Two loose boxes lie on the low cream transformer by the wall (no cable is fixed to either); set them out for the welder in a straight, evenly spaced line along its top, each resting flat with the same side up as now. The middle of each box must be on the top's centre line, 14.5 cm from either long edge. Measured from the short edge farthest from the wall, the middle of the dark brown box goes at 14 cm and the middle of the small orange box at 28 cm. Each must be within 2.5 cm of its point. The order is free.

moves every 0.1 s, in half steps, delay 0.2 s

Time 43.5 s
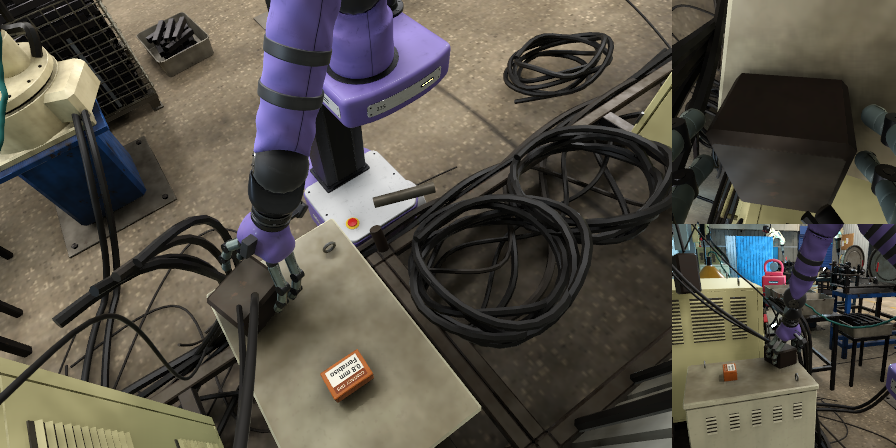C557 R445654322463590476578516440106t518439647i518561647m482561647r482439647e497530376

R500500500
hold
Rt500503500i500498500m500498500r500503500
Rt500505500i500496500m500496500r500505500
Ri500496500r500505500
Rt500503500i500496500m500496500r500505500
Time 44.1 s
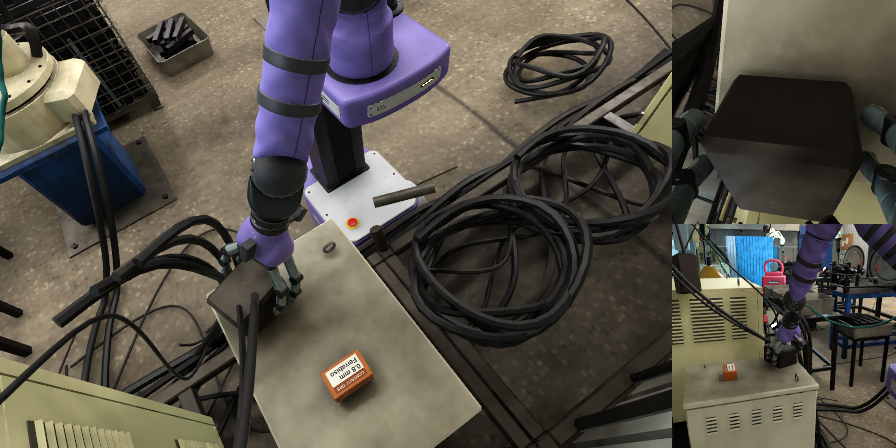C557 R445656322463590476578516440105t518440647i518560647m482560647r482440647e496531375

Ri500496500m500496500r500505500
Rt500502500i500496500m500496500r500505500
Rt500503500i500495500m500496500r500505500
Rt500503500i500500499m500496500r500500501
Rt500503500i500501500m500496500r500500501
